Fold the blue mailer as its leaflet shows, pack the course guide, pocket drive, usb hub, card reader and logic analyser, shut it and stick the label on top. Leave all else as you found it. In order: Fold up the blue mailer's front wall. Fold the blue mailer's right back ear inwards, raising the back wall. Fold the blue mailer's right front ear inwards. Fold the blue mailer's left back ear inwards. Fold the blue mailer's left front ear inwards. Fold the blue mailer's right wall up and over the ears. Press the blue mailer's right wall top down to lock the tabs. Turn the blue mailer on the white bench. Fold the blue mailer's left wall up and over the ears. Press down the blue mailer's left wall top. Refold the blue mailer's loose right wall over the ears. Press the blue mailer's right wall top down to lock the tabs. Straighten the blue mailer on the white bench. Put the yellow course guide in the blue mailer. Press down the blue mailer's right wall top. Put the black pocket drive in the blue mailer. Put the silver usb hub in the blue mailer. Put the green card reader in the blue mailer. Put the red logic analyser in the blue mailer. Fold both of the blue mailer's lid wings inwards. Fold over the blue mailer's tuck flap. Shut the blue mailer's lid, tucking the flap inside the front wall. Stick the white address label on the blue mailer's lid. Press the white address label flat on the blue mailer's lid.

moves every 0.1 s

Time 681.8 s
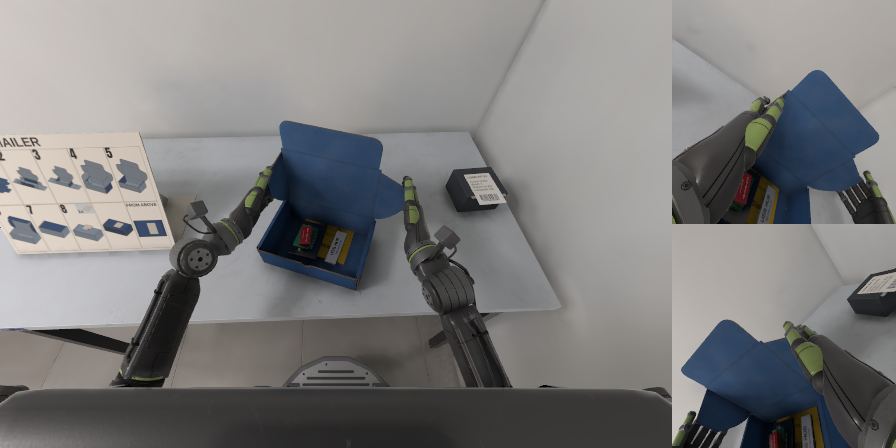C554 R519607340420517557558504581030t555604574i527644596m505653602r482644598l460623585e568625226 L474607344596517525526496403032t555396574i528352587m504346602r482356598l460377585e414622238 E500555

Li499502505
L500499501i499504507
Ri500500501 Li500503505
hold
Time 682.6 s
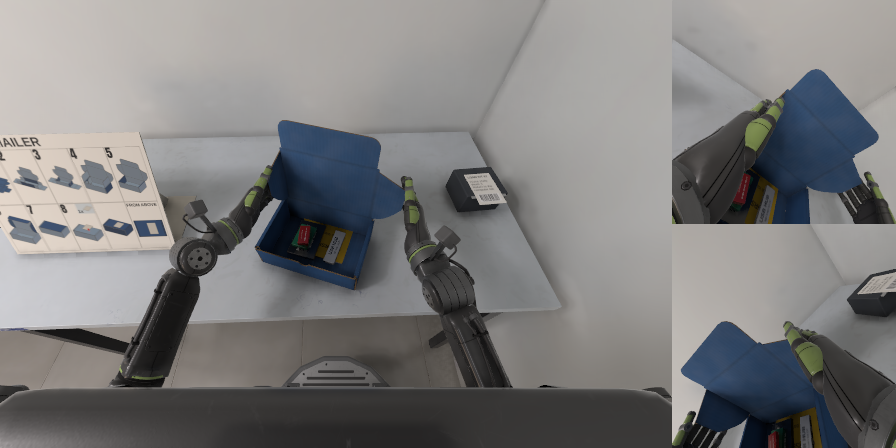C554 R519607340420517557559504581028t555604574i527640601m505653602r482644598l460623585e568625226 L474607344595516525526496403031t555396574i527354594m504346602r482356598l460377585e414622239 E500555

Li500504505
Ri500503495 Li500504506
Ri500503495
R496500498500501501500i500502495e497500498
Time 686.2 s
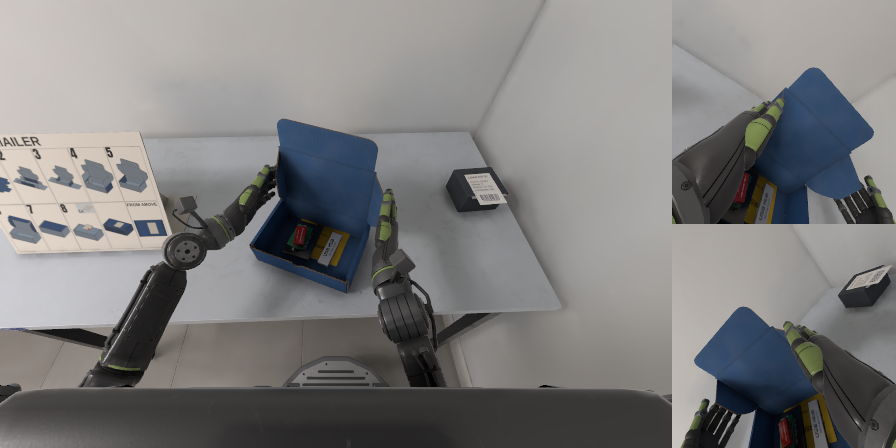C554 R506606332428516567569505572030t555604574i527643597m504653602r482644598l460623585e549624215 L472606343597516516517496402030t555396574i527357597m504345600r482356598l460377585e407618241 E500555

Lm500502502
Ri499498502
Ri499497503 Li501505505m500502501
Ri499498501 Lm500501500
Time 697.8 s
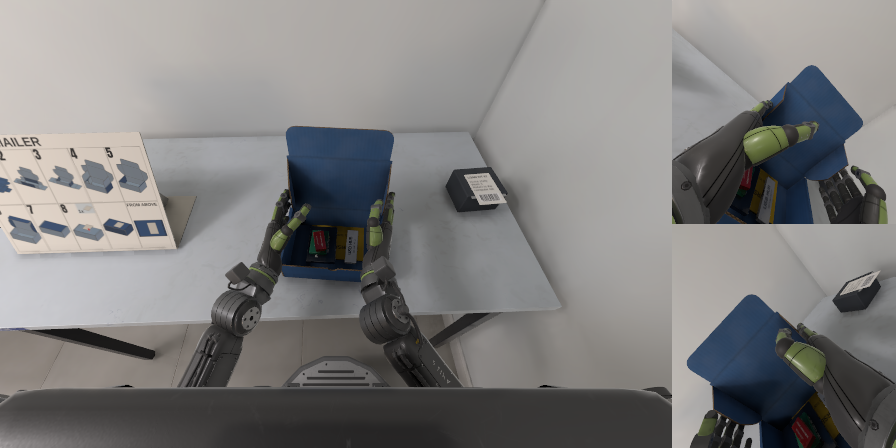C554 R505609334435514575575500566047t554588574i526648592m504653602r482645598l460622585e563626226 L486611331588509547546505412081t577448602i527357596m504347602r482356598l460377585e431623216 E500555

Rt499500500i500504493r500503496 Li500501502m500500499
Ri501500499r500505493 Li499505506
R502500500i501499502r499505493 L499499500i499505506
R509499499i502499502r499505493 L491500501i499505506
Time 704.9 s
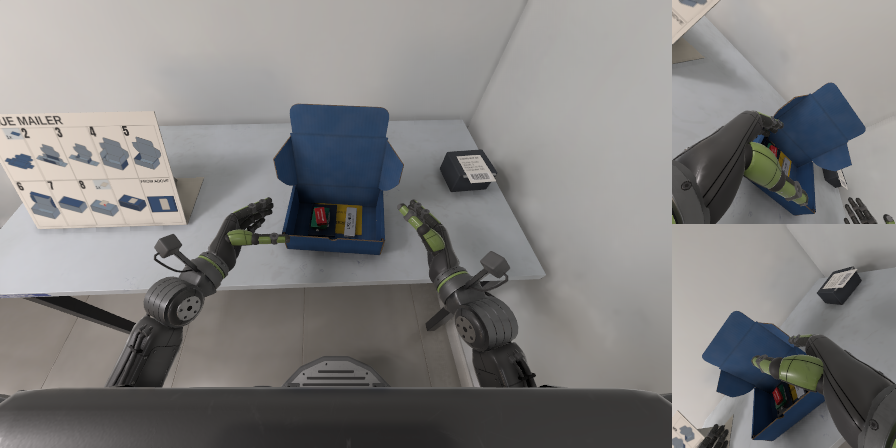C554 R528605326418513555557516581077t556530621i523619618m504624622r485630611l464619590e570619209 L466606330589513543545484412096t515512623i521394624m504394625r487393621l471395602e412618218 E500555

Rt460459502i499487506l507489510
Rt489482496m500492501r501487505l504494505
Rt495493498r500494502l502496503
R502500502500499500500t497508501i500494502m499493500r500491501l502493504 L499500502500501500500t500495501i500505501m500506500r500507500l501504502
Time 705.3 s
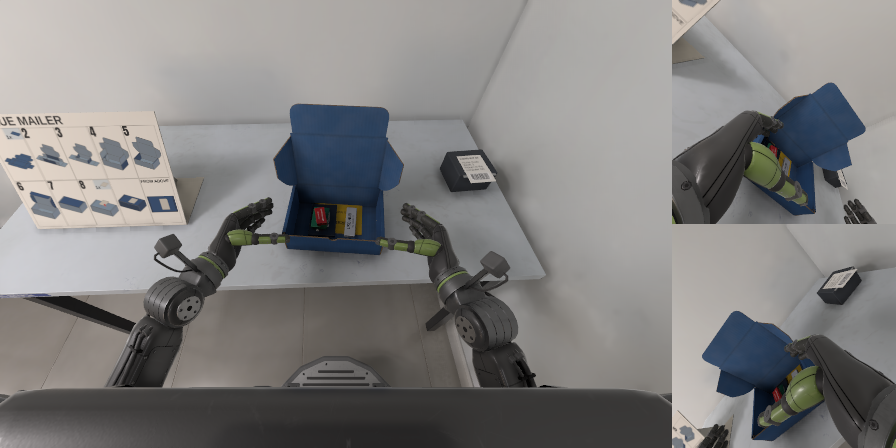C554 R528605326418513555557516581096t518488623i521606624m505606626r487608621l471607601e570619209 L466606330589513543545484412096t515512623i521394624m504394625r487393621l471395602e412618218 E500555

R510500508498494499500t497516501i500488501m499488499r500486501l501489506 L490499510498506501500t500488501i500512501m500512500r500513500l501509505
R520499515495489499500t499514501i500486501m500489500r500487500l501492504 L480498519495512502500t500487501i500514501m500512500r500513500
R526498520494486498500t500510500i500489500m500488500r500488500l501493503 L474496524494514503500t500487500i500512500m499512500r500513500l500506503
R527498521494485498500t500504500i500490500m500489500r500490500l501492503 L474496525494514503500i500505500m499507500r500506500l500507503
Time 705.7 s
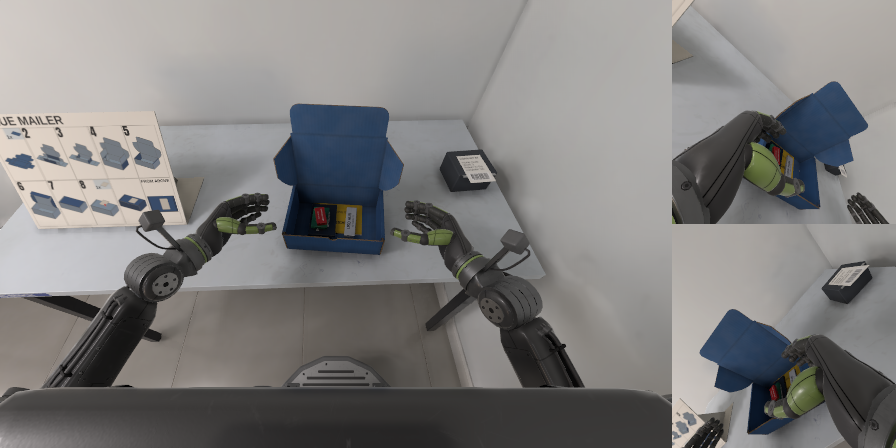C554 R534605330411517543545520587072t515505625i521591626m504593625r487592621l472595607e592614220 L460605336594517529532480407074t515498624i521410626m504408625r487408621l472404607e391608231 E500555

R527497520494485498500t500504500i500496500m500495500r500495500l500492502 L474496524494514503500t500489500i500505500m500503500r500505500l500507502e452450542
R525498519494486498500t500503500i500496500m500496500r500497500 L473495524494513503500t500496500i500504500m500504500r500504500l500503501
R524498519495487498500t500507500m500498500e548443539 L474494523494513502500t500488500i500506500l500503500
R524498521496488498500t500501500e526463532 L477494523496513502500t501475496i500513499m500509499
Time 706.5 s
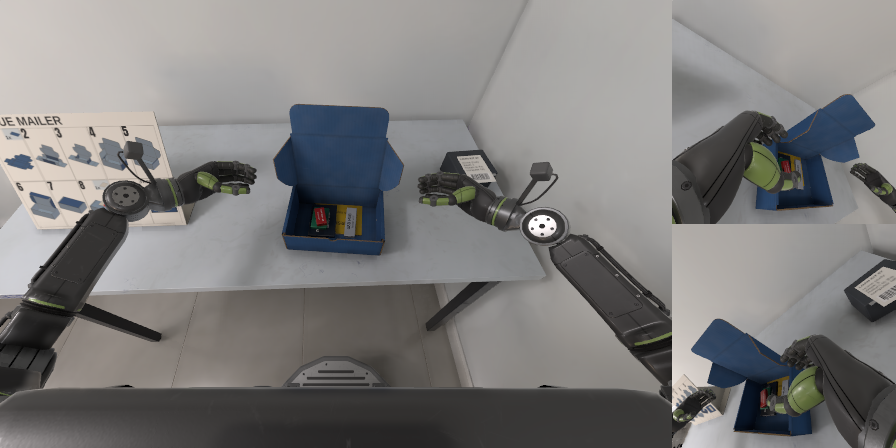C554 R547605351404522515520522596057t515511625i521583625m504583625r487585622l472587609e615596249 L448605358598522501505478403058t515489624i521416626m504416625r487415621l472413609e386599259 E500555

R494503534508499500500 L512502533508500499500
R494502534508499500500 L512502532508500499500
R493502533508500500500 L512502533508500499500
R494501534509500500500 L512502533508500498500
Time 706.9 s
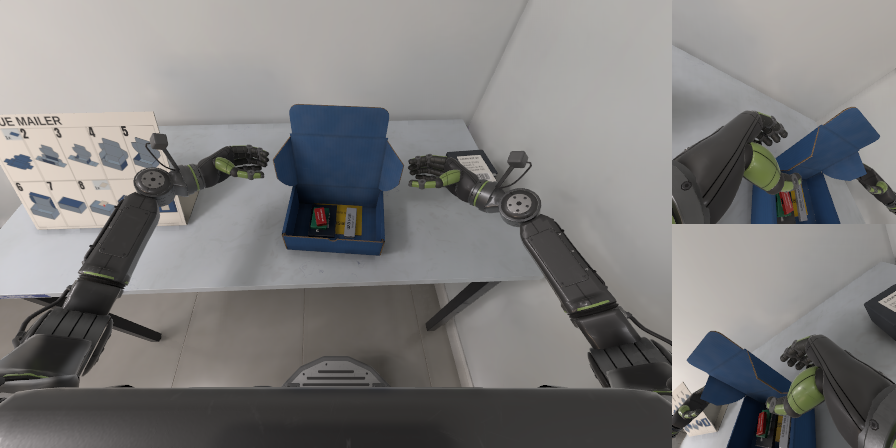C554 R544607366403519516518510598060t515510625i521584626m504584625r487585622l472587609e604604261 L453606372598520502504490401060t515491624i521416626m504416625r487415621l472413609e398604272 E500555

R494501535508500500500 L512503533508500498500
R494501533507500500500 L511502530507500499500
R496500520505500500500 L507501519505500500500
hold
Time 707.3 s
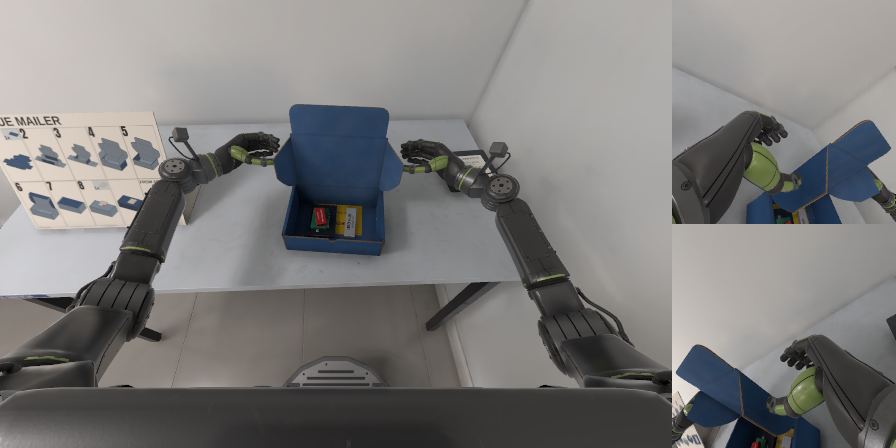C555 R541608379403517517517500599060t515510625i521584626m504584625r487585622l472587609e593608271 L457607384598517503503499400060t515491624i521416626m504416625r487415621l472413609e409604282 E500555

R500498498 L500498498
hold
hold
R500500500
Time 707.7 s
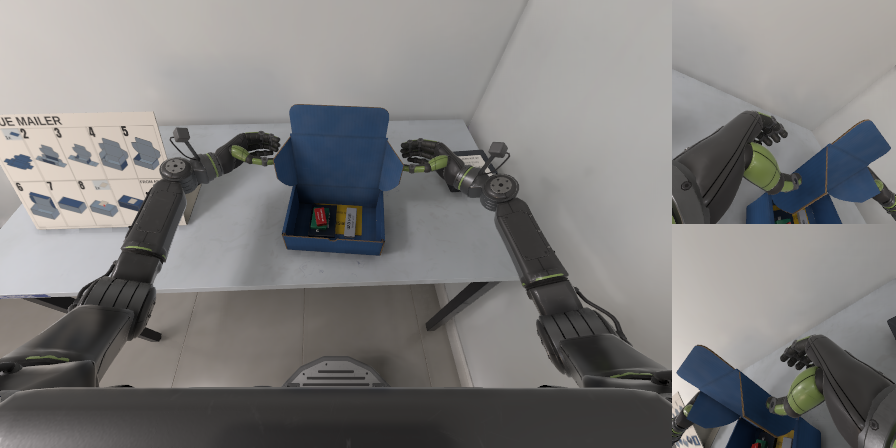C554 R541607379403517517518500598060t515510625i521584626m504584625r487585622l472587609e593608272 L458607385598518503503500400060t515491624i521416626m504416625r487415621l472413609e409604283 E500555

R497499497500499500500 L501499498500501500500
R493499491500498500500 L504499493500504500500
R490498488500497500500 L506499490500505500500
R490498490500496500500 L508498490500505500500
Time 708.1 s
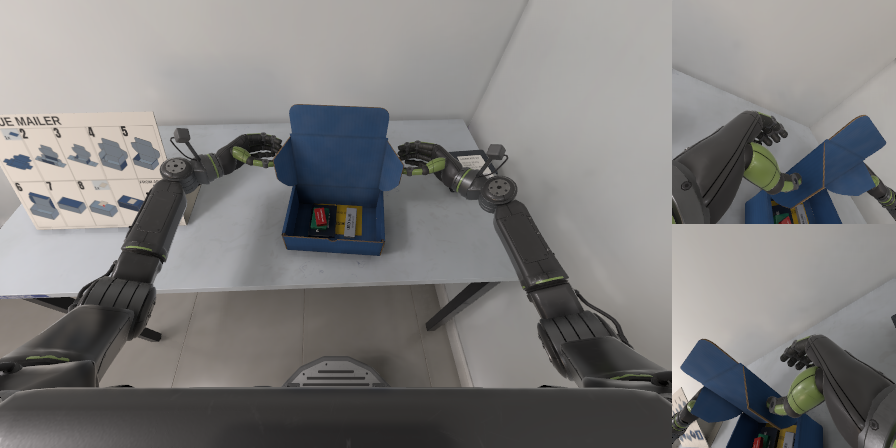C554 R539607376403518515515500599060t515510625i521584626m504584625r487585622l472587609e593608270 L459607382598518499499500400060t515491624i521416626m504416625r487415621l472413609e409604283 E500555

R489498493500495500500 L509498492500505500500
R488498495500495500500 L511498493500505500500
R487498496500495500500 L511498494500505500500
R487497496500495500500 L512498494500505500500
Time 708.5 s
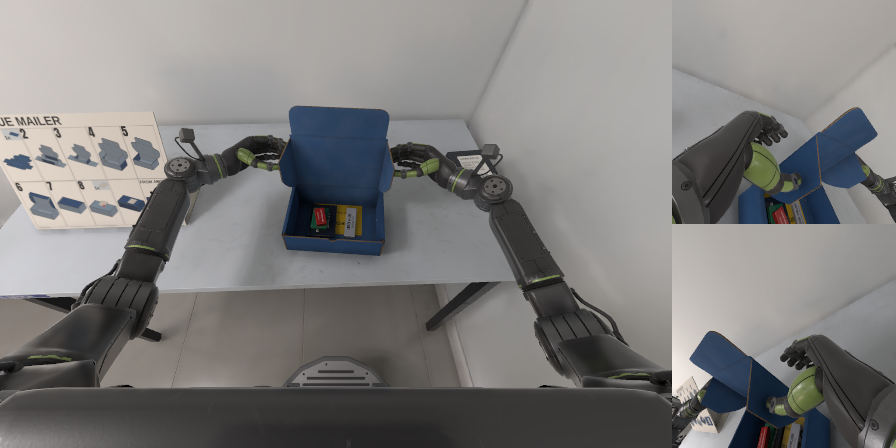C554 R534607374402518508508500600059t515510625i521584626m504584625r487585622l472587609e592608271 L463607379598518492492500400059t515491624i521416626m504416625r487415621l472413609e410604283 E500555

R487497496500496500500t500499499 L512498494500504500500
R488498497500497500500 L511498495500503500500
R489499498500498500500 L510498496500502500500
R490499499501498500500 L510498498500502500500
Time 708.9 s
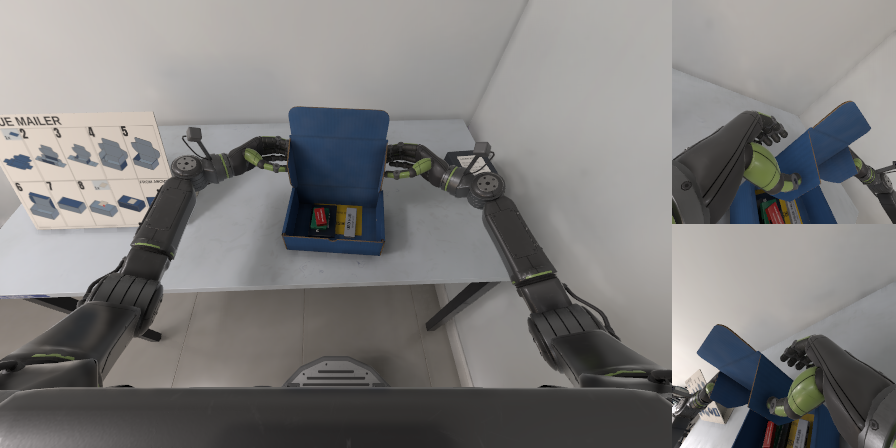C554 R529607373402518503503500600060t515510624i521584626m504584625r487585622l472587609e590608273 L468607378598518487487499401059t515490624i521416626m504416625r487415621l472413609e412604284 E500555

R491499500t500499500 L510498499501502500500
R491499500500499500500 L510499499
R492499500 L509499498
R493499500t501499501 L507499498
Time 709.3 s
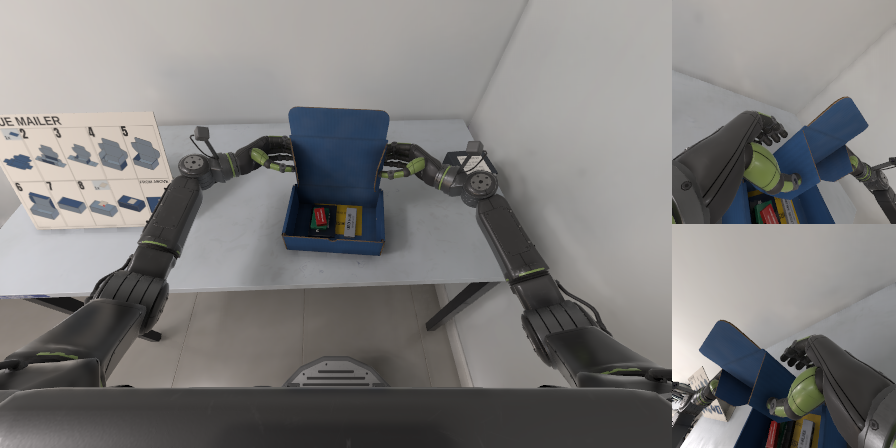C554 R526607373402518501501500600060t514509624i521584626m504584625r487585622l472587609e588609274 L472606378597518485485500401059t515491624i521416626m504416625r487415621l472413609e413604285 E500555

R495499500 L504499499
hold
L501498499
hold
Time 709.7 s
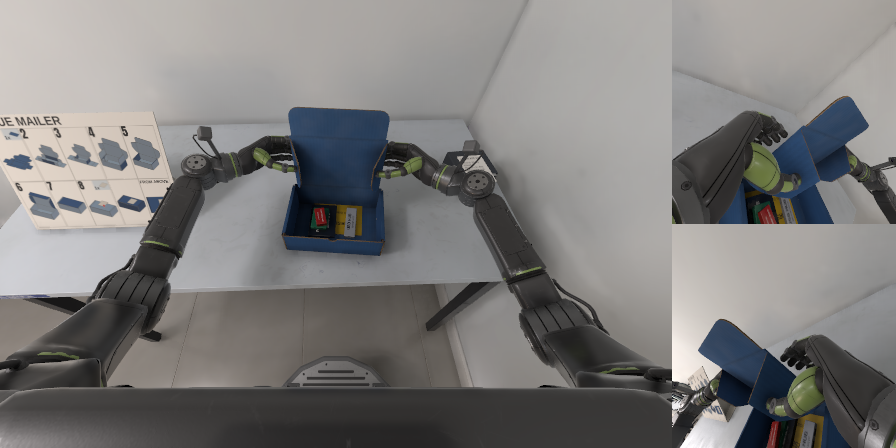C554 R524607374402518501501500600060t515509625i521584626m504584625r487585622l472587609e588609275 L473606378597518485485500401059t514491624i521416626m504416625r487415621l472413609e414604286 E500555

hold
Rt501500500
R498499497500501500500t500509500i500496500m500495500r500495500l500494500 L502499497t501495500i500505500m500505500r500505500l500506500
R494499494500502500500 L505499493500498500500
R492499493t500504500i500495500m500495500r500495500l500494500 L507499492t501495500i500505500m500505500r500505500l500506500
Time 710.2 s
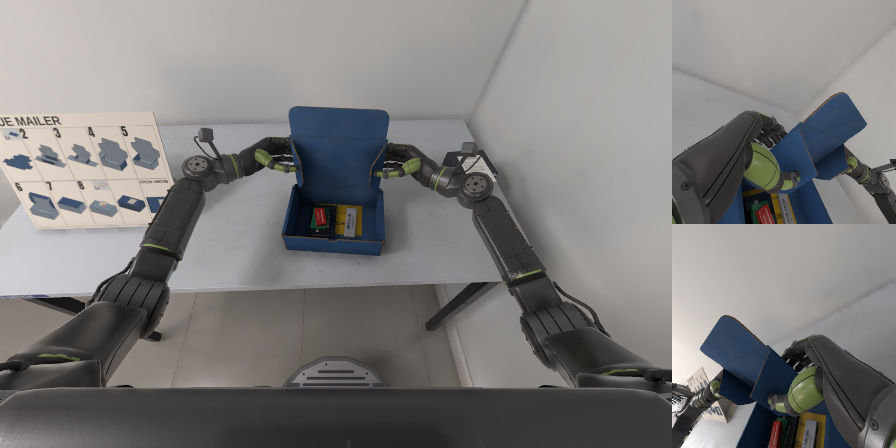C554 R523607372402518502502500600049t515516625i521581626m504580625r487581622l472581609e588609274 L474606376597518486486500401051t515486624i521420626m504420626r487419621l472419609e414605284 E500555

R492499497t500496500i500495500m500495500r500495500l500496500 L508499496t500502500i500505500m500505500r500505500l500504500
R492499502t500499500i500499500m500499500r500494500l500495500 L508500501t500494500i500503500m500501500r500506500l500504500
R493500505t501508499i500497499m500499499 L507500503r500504500
R494500504 L506499503t500491499i500503499m500501499r500505500l500504500
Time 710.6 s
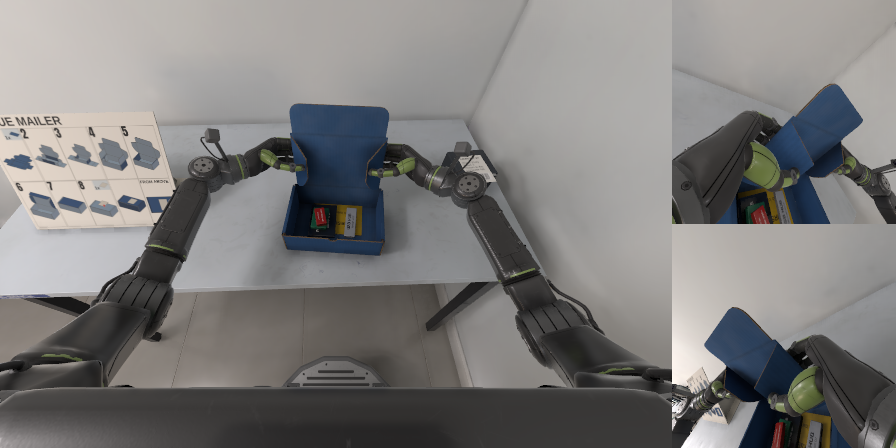C554 R520607374402517502502500600045t516517624i521577625m504577625r487574622l472576609e587609275 L477606377597518487486500401044t516482624i521424626m504422625r487425621l472423609e415606284 E500555

R495500503t500508499i500497500m500498500r500498500l500498500 L505499502t500493499i500504499m500503499r500504500l500504500
R496499502i500497500r500497500l500498500 L504499501i500504500m500504500l500504500
R498499501t499505500i500496500m500498500l500498500 Li500504500r500502500
Rt499505500m500498500r500498500l500497500 Lt499494500i500505500m500503500r500502500l500502500
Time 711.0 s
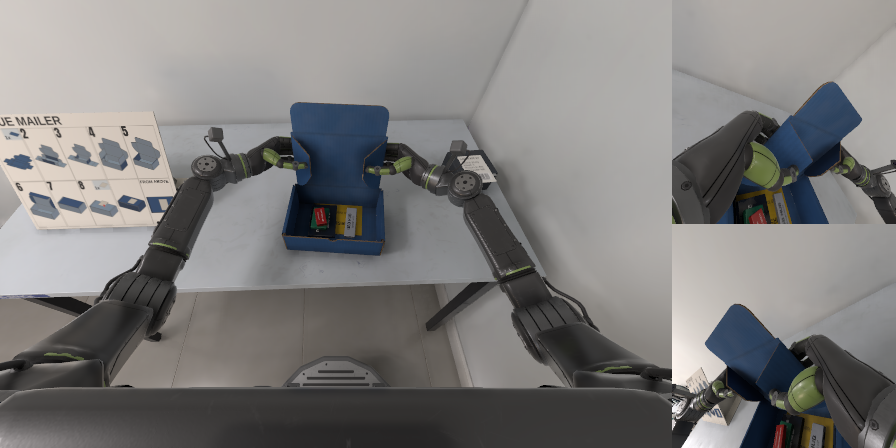C554 R519607375402518502503500600038t516521624i521574625m504575625r488572622l472574609e586609276 L478607378598518487486500401038t516479624i521426625m504426625r487429621l472427609e416605285 E500555

Ri500497500m500498500r500498500 L501499499t499493499r500503500l500502500
Rt499505499i500497500m500497500r500498500l500497500 Lt499495500m500502500l500503500
Ri500497500r500497500 Lt500497500m500502500r500503500l500503500
Rt500503500l500498500 Lt500499500m500501500r500501500
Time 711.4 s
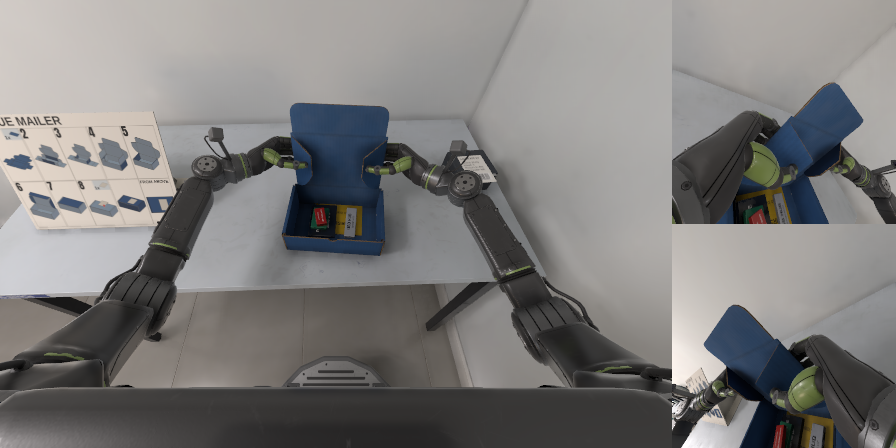C554 R519607375402518503503500600034t515523624i521573625m504572625r487569622l472571609e586609276 L478607378598518487487500401034t515477624i521428625m504429625r487432622l472431609e416605285 E500555

R501498498t500502500 Li500502500
Rt500501500i500499500r500499500 Lt500500499i500501500
R500498498
Rt500501500
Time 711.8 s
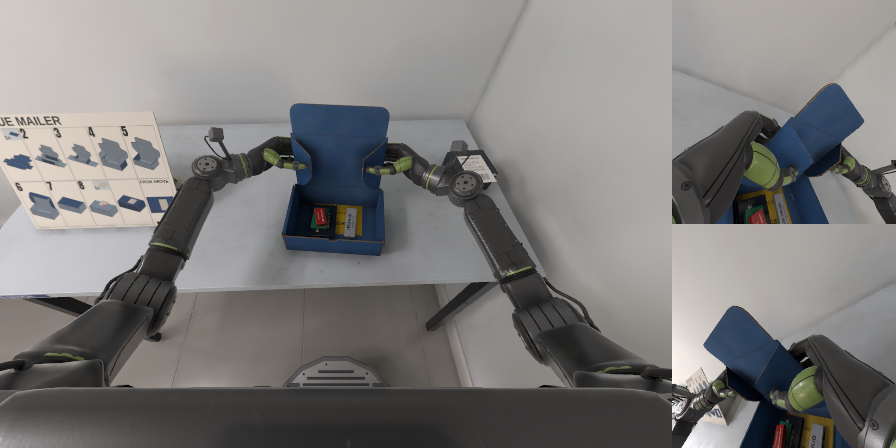C554 R519607374402518503503500600035t515522624i521573625m504572625r487569622l472570609e586609276 L478607378598518487486500401035t515479624i521428625m504429625r487432622l472431609e416606285 E500555

Rt501501500 Lt501499500
Rt501503499i500498499 Lt501496500i500502500
R498498499500501500500t502514497i499493498m500497499r500498499 L502499499500499500500t502484497i499508498m500503499r500502499e499499502
R496499500t502517496i499491498m500496499r500497499 L504499500t502479496i499510498m500505499r500503499
R494499501500501500500t502516496i500491498m500496499l501499500 L506499500500499500500t501480495i499511497m500505499l500501500
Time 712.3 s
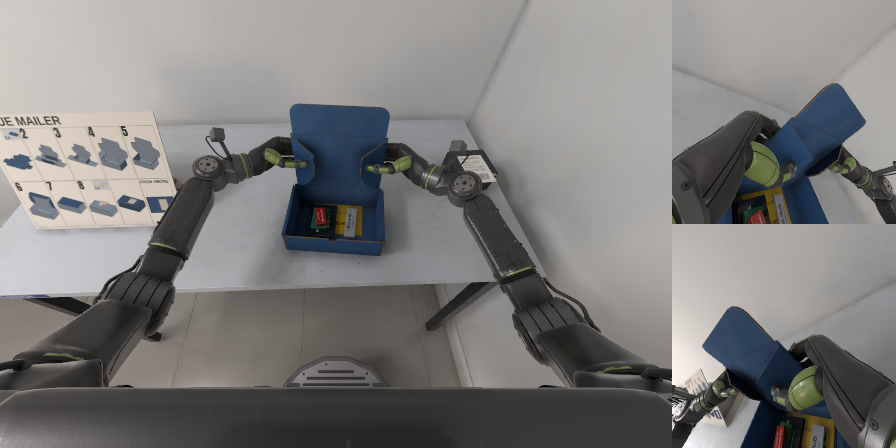C554 R519607374402518503504500600025t516530623i521569624m504569624r487568621l472570609e586609276 L479607378598518487487500401022t516469622i521432625m504432624r487433621l472431609e415605285 E500555

R493499501500501500500t501511497i500491498m500496499l500498500 L506499500i500512497m500505499l500503500
Rt501509498i500491499m500496500r500499500l500497500 L504499500500499500500t501490497i500511498m500505499r500501500l500504500
Rt501508498i500492499m500496500r500499500 Lt500496500i500506500l501504500
Ri500495500m500497500r500499500l500497500 L501499498t500501502i500501501m500501501l501503500
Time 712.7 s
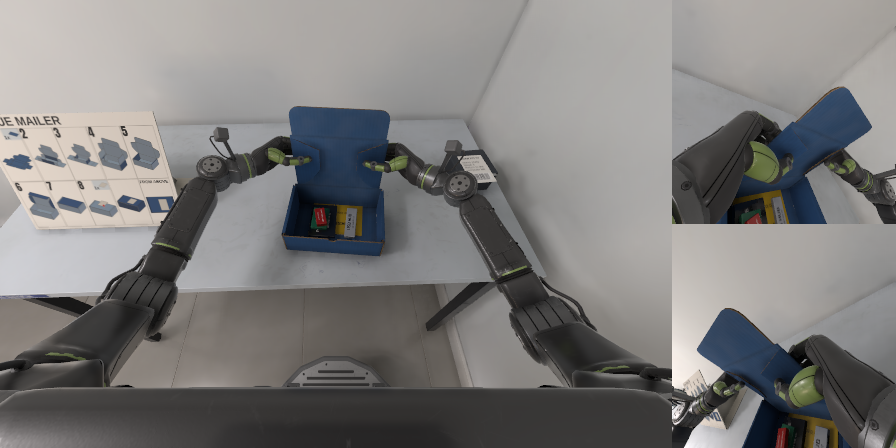C554 R517607375402518504505500600009t516539621i521561623m504564624r487566621l472567609e585610276 L481607378598518489489500401007t516461621i521440623m504438623r487435621l472435609e416606285 E500555

Rt500501500i500498500m500498500l500496500 Lt499503501m500501501r500499501l500504500
Rt500497502i500500501m500499501 Lt499504501l500504500
Rt500495502i500501500m500500501l501497500 Lt499503501i500501500
Rt500496502r500501500 Lt499502501i500500501m500500501
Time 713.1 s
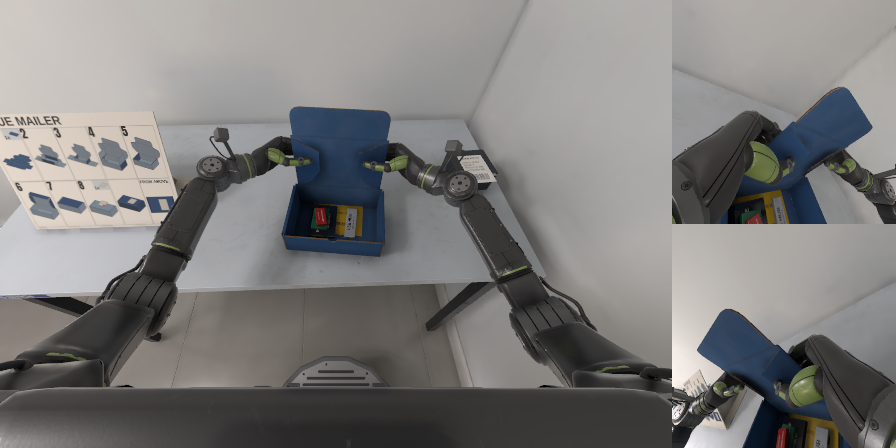C554 R517607375402518504505500600012t515536623i521562624m504563624r487565621l472563609e585610276 L481607378598518489489500401012t515466623i521439624m504439624r487434622l472440609e416606285 E500555

R499499500t500497501l500498500 Lt500502501m500499501
Ri500500501 Ll500501500
Rt500499500i500501501
Rr500501501
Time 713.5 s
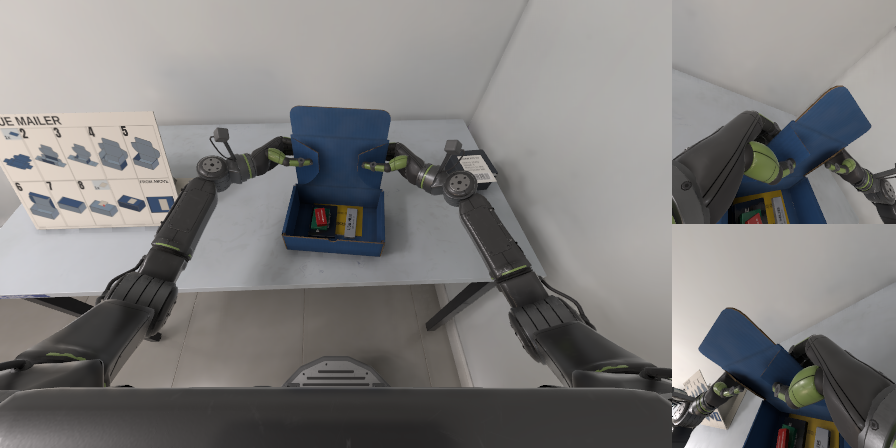C554 R517607375402518504504500600016t515532624i521563625m504563625r487566621l472561609e585610276 L481607378598518489489500401015t515468624i521438626m504438625r487434622l472440609e416606285 E500555

Li500501499
Ri500501500 Lt500501500
Rm500501500r500499500
R502499502t500498501i500503501m500503501r500501500l500502501 L500499502500501500500i500501500
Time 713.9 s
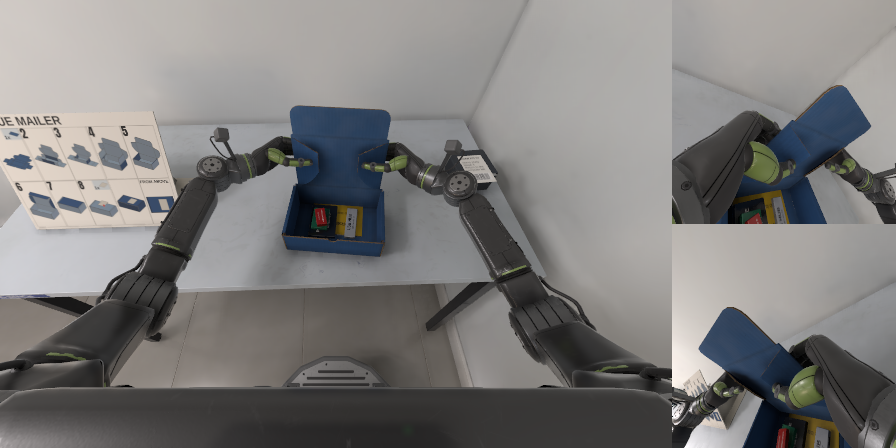C554 R517607375402518504504500600017t515531624i521564625m504563625r487567622l472561609e585610276 L481607378598518489489500401017t515470624i521438625m504438625r487434622l472441609e416606285 E500555

R504498508500499500500t500489501i500511501m500511501r500509500l500511502 L499498509t500499500i500500501
R507498507t500479501i500519501m500520501r500513500l499523501 L495498509500501500500t500501500i500498500m500498500r500498500l500498500
R509499498500499500500t500479500i500519500m500520500r500516500l500521500 L491498501t500503500i500497500m500495500r500495500l500495500
R512499490t500483499i500512499r500513500l501516498 L486498493t500509500i500490499m500489500r500490500l500489501
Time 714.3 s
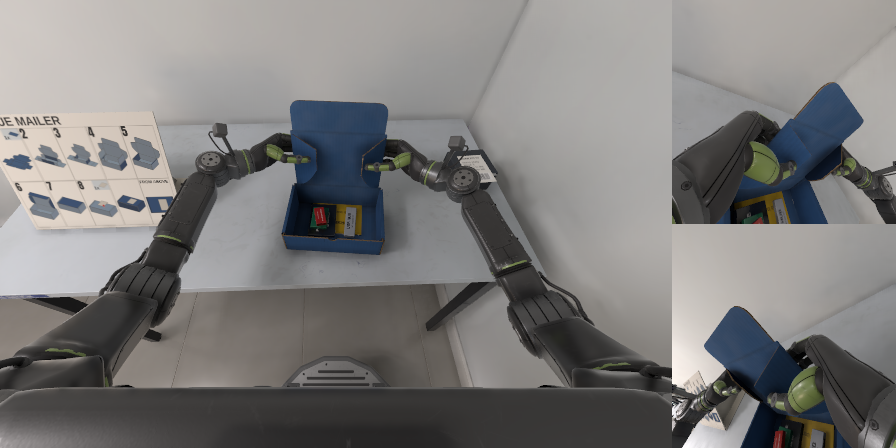C554 R519607377402518503503500600055t515512625i521582626m504582626r487580622l471583611e584609277 L479607381598518487487500401022t515472624i521434626m504435625r487432622l472439609e417604288 E500555

R513497488t500489498 L484497490t500523499i500476499m500480500r500484500l498478501
R514498490t500495499 L483498492t500526498i500474498m500482500r500486500l500478500
R515498493t500501500 L484499495i500486499m500488500r500489500
R516499496t500503501 L483500498t499504500i500499500m500495500l502495499
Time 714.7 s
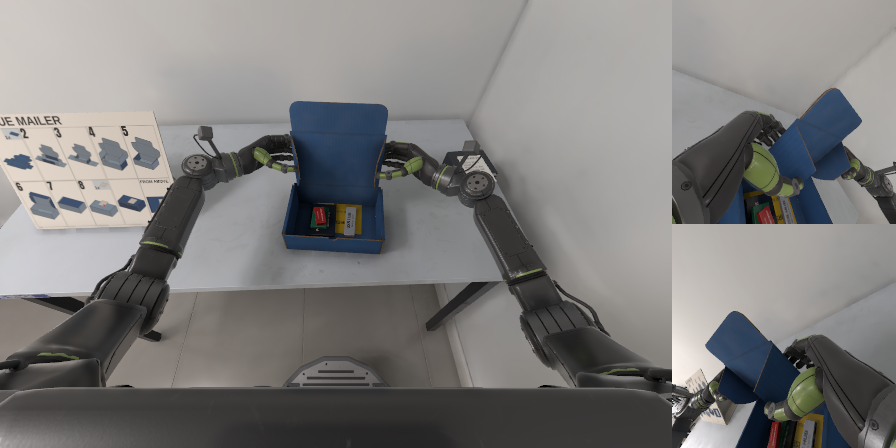C554 R526606374402518503503500600069t515503624i521587625m504587625r487588622l472589609e589609274 L472606378598518487487500401072t515498623i521408624m504415625r487414622l472414610e413604285 E500555

R517499498t500503501 L483500500t500496501i500504501l501498500
R516499500t500502500e506496500 L484499502
R516499502 L485498504t500497500l500498500
R512499501 L488498503t500498500
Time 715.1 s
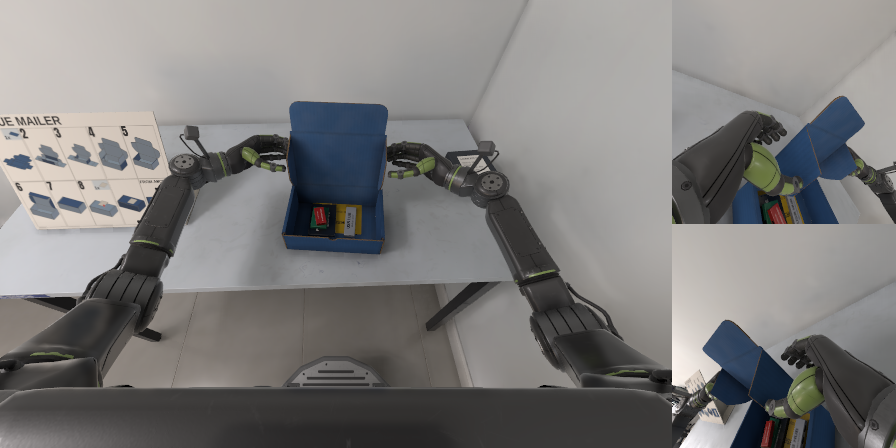C554 R533607374402518503503500600066t515506624i521587625m504587625r487588622l472589609e591608273 L465606379598518487487500401067t515495624i521412625m504413625r487412622l473412609e411603286 E500555

hold
L499499499
hold
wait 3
L500499498
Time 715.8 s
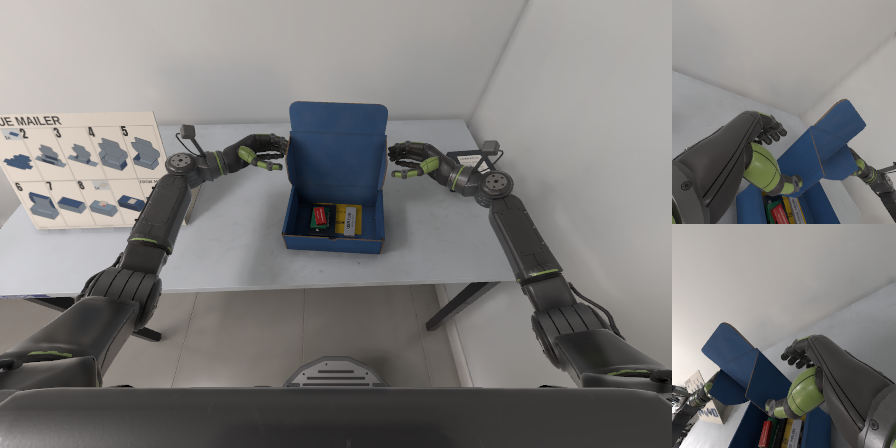C554 R534607374402518503503500600066t515506624i521587625m504587625r487588622l472589609e591607273 L464606380598518487487500401066t515494624i521412625m504413625r487412622l473412609e411602286 E500555

hold
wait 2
Lt504498501i500497500m500499500
Lt531480499i501484497m500488501r500496500l499498499
Lt552456486i504462487m500472500r499480498l497491497
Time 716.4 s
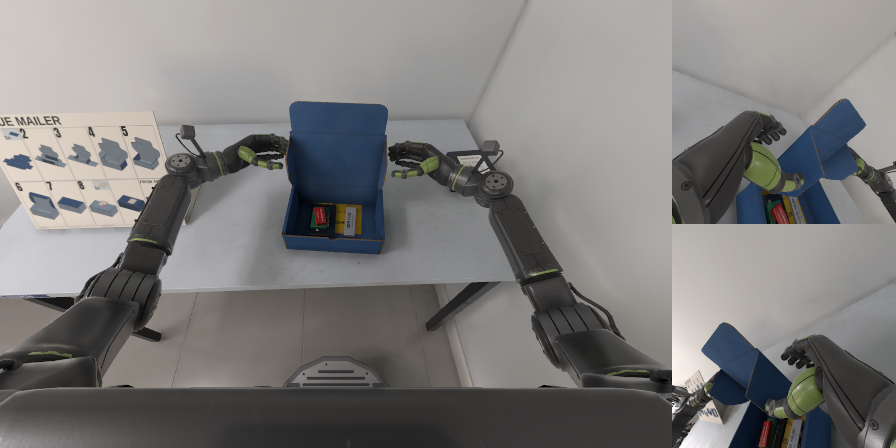C554 R534607374402518503503500600066t515506624i521587625m504587625r487588622l472589609e591607273 L464607380598518487487500401066t526489625i521407625m504409626r487411622l473412609e411602286 E500555

Lt548435468i505459481m500452490r497466493l493483492
Lt515428455i504467478m501454481r496454479l489472482
Lt486444463i502482485m501467479r497466479l490474480
Lt482468478i501491491
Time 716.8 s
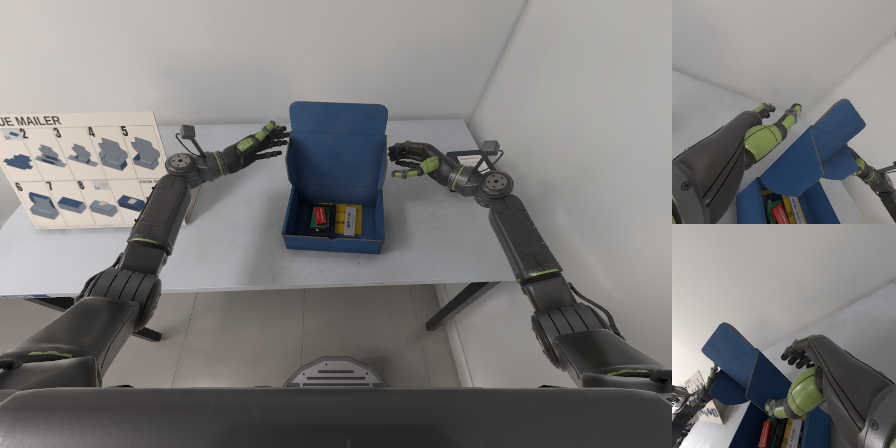C554 R534607374402518503503500600066t515506624i521587625m504587625r487588622l472589609e591607273 L464606380598518487487500401035t567408581i526361601m504354609r483362604l463386595e411602286 E500555

Lt495491491i499500501m500495495l497491491
Lt499507505i493522519m499520513r500507507l499498498
Lt495522514i490555529m499573518r502547521l502522515
Lt483535513i493579521m501599484r505589502l510559515
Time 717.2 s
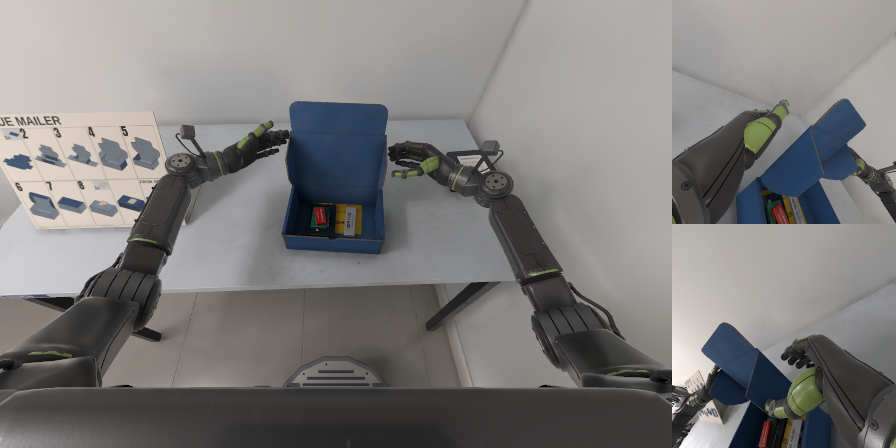C554 R534607374402518503503500600066t515506624i521587625m504587625r487588622l472589609e591607273 L464606380598518487487500401009t557407582i519384619m504380622r483374612l461384593e411602286 E500555

Lt471542503i498563507m503577455r506587462l516577484
Lt472535495i500532497m502532460r505548447l512554459
Lt481521494i500508498r502512465l509519463
Lt490511496i500506498m500501494l503502483
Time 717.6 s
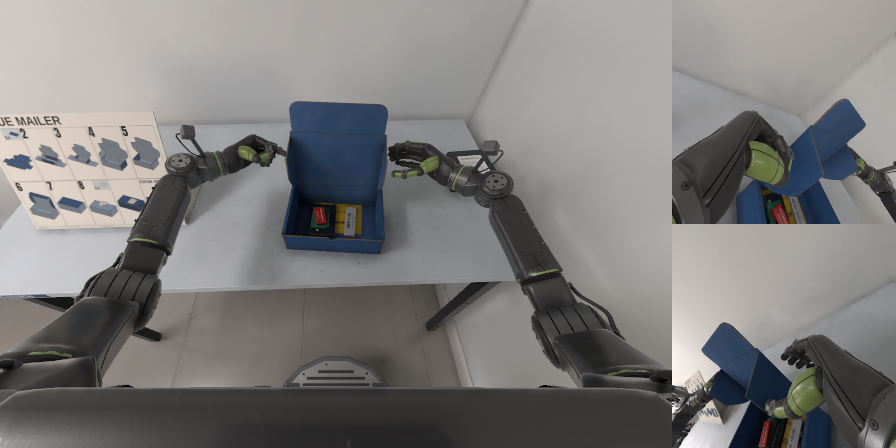C554 R534607374402518503503500600066t515506624i521587625m504587625r487588622l472589609e591607273 L464606380598518487487500401000t526451583i516447626m506457580r490459569l476461566e411602286 E500555

Lt497503498i501508498m500500495l501501494
Rt504502501i500504500m500501500 Lt498503499i501504499m500500496
Rt529517500i501516498m500510501r500504500l500501500 Li500501500
Rt551542488i503538487m500533498r499516499l498504499 Li500501500
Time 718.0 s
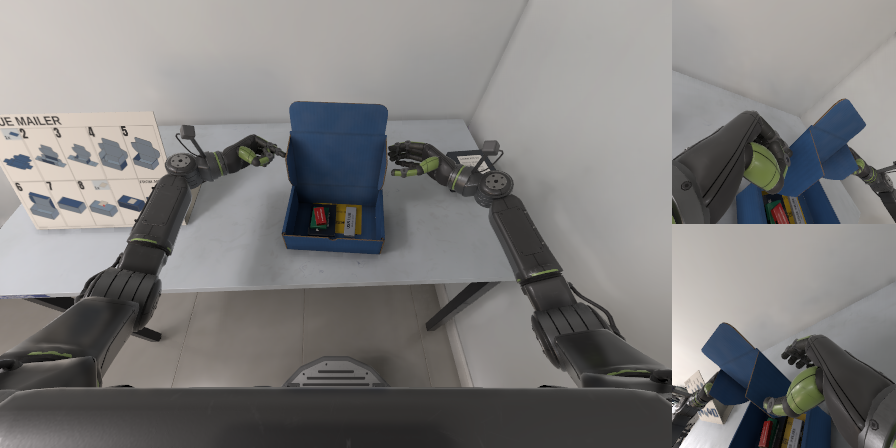C554 R534607374402518503503500600067t525510625i521593625m504590626r487589622l472590609e591607273 L463607380598518487487500401000t522455581i517452625m506457575r490460566l477462560e411602286 E500555

Rt549564469i505544478m500553486r497534492l493518491 Li499500500
Rt519573456i504532480m500546481r496547478l489530480 Li500499500
Rt490558461i502515488r496536479l491526479 Li500499500
Rt482531479i501508492m501510491l495514487
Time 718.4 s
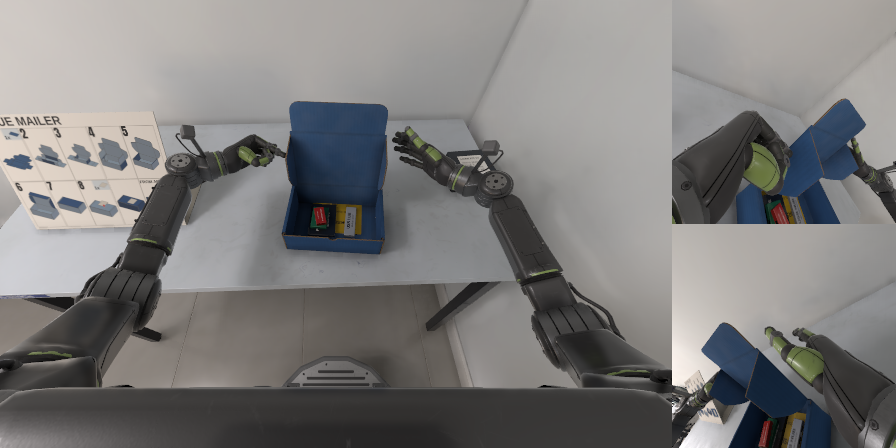C554 R534607374402518503503500600036t571591581i526638603m504646610r483638604l462618592e591607273 L464606380598518487487500401000t521456581i517454624m506457575r490460566l477462560e411602286 E500555

Rt490508496i499501499m501503497
R500499499t497494506i494479517m500479513r500493506l499500500 Li500498501
Rt494479513i491445529m499431517r502456521l502479514
Rt483466511i493420521m501404484r506412503l510438512
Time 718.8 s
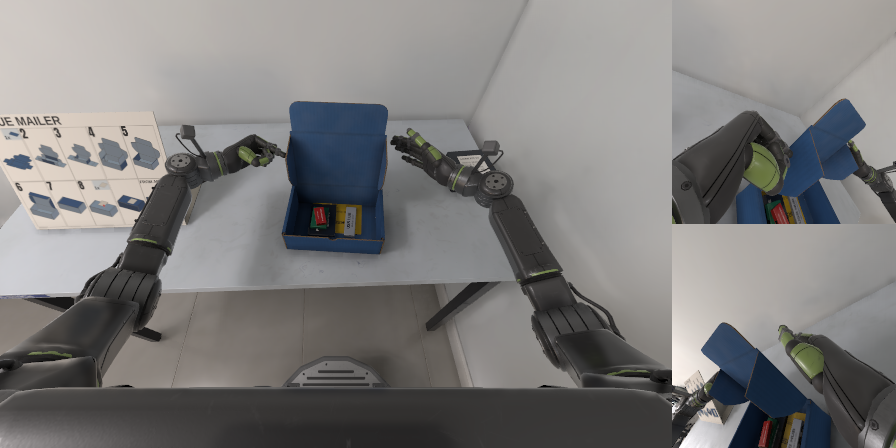C554 R534607374402518503503500600010t557593583i520617619m504618623r483627611l461615593e591607273 L464606380598518487487500401000t521456581i518453624m506457575r490460566l477462560e411602286 E500555

Rt470458501i497437507m502425456r507414464l515423481
Rt470463493m503467458r505449449l512447459
Rt482478493i500490498r502486467l508482463
Rt492491498i500496499m500498493l503498484
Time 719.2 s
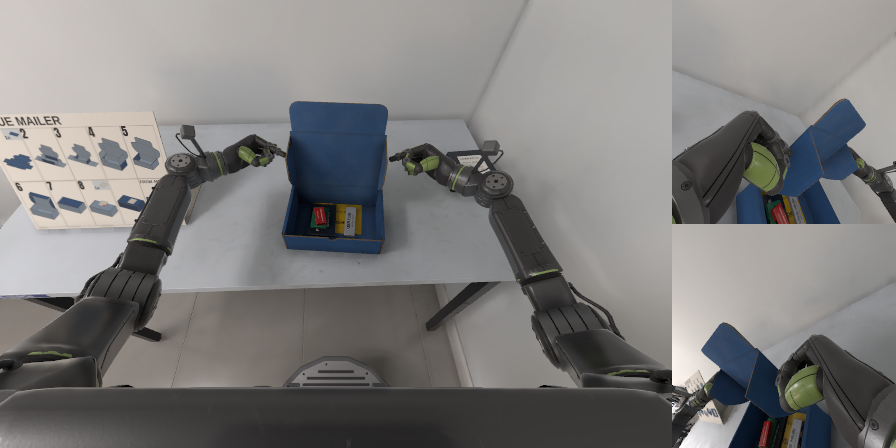C554 R534607374402518503503500600000t525548582i517555626m506543579r490540571l477539565e591607273 L464606380598518487487500401000t521456581i518452625m506457575r490460566l477462560e411602286 E500555

Rt496496498i501493498m500500495r500500495l501500495
Le497497502
Le493494502
Rr500500499 L500498499e492493502
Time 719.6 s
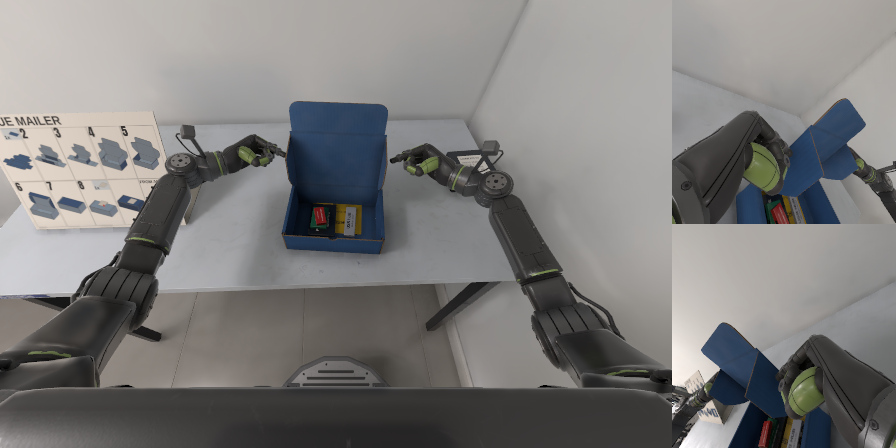C554 R534607374402518503503500600000t521544580i517548625m506543575r490540567l477539560e591607273 L464606380598518487487500401000t521456581i518452625m506457575r490460566l477462560e409601286 E500555

R501497499502501499500 L499499496500499499500
R503492496506504497500 L497500488500495498500
R505487493509507495500 L494500479500491498500
R506484491511508494500 L492499475500489497500
